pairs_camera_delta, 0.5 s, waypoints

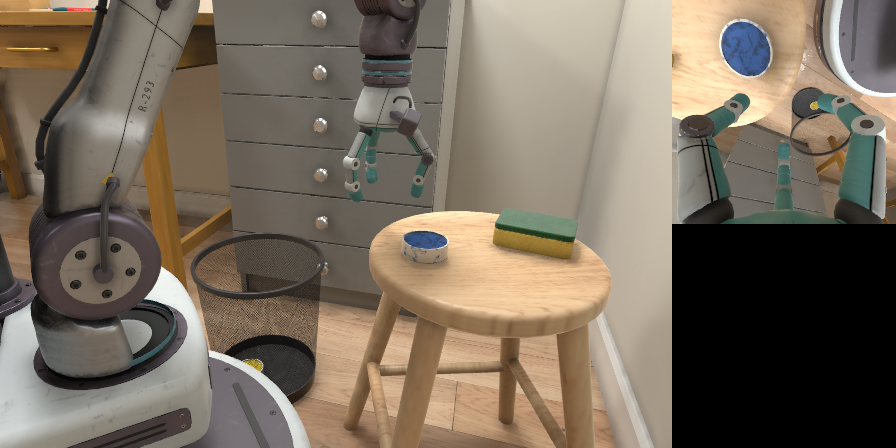R 59 -50 611, 0 92 39, -95 -12 28, 74, tips 0 -44 123, 38 22 123, -38 22 123. Camera 719, 0 -92 -39

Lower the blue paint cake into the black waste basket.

position x=+50 y=+24 z=-44 rotation rx=-0.1 ry=+1.9 rz=+0.6 grip=+1 thumb thumb_x=+0 thumb_y=+0 thumb_z=+0 index index_x=+1 index_y=+0 index_z=+0 middle middle_x=-1 middle_y=+1 middle_z=+0
